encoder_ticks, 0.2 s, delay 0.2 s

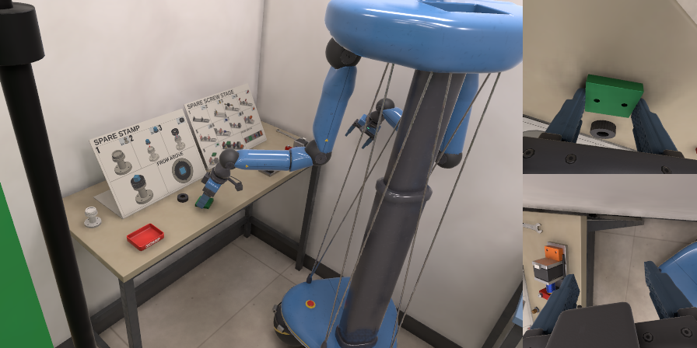R joints -26 -17 127 0 -82 64, 392 -65 992, 43 20 -88, -52 -74 -42, 84. L joints 83 -2 92 9 -66 -21, 160 645 868, 18 39 -90, -90 43 0, 57. Torso joints 806. Base. Camera -1096 749 1782, 82 -21 -53, -20 -98 8
1753,1856,3498,2045,1111,2779,84,2998,2028,3092,2146,1300,1814,57,806,0,0,2048

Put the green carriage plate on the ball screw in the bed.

1755,1856,3497,2046,1112,2777,84,2929,1996,3205,2123,1224,1869,47,806,0,0,2048
